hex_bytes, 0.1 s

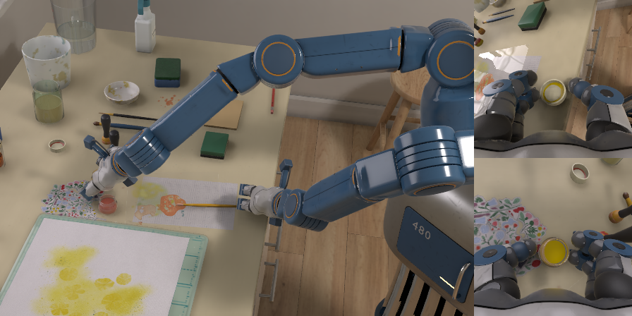R -250 1121 1309, -54 71 46, 47 -20 86, 41, tips 0 -32 108, 15 32 109, -15 32 109. L 103 1116 1250, -34 56 75, 93 29 21, 40, tips 0 32 116, 15 -30 118, -15 -30 118. Camera 1142, 3 63 78, 100 -5 0

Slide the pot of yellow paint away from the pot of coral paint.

800800800800800800CA98007DD8008008267FE8008267FE800800800800800800C5C80082D7FD8007D77F67FC7D37FC
